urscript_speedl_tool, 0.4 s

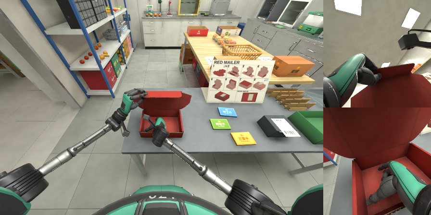R -63 568 371, -57 75 33, 58 8 81, 69, tips 15 -12 123, 15 101 125, 6 43 74, -10 40 66, -21 39 59. L -84 362 416, 78 -1 63, -2 100 3, 0, tips 16 -40 124, 18 -52 126, 4 -51 126, -13 -48 122, -28 -49 110. Base. Head 0 44. Camera 587, 0 74 67, 100 0 0

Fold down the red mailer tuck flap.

speedl(in_tool([0.000, 0.000, 0.000, 0.00, 0.00, 0.00]), a=5) # right
rq_move(111) # right
set_thumb([0.000, 0.000, 0.000]) # right
set_index([0.000, 0.000, 0.000]) # right
set_middle([0.000, 0.000, 0.000]) # right
set_ring([0.000, 0.000, 0.000]) # right
set_little([0.000, 0.000, 0.000]) # right
speedl(in_tool([-0.002, 0.026, 0.002, 0.36, -0.01, 0.44]), a=5) # left
rq_move(255) # left
set_thumb([-0.003, 0.000, 0.000]) # left
set_index([0.000, 0.000, 0.000]) # left
set_middle([0.000, 0.000, 0.000]) # left
set_ring([0.000, 0.000, 0.000]) # left
set_little([0.000, 0.000, 0.000]) # left
set_base([0.000, 0.000, 0.000])
set_head([0.00, 0.00])
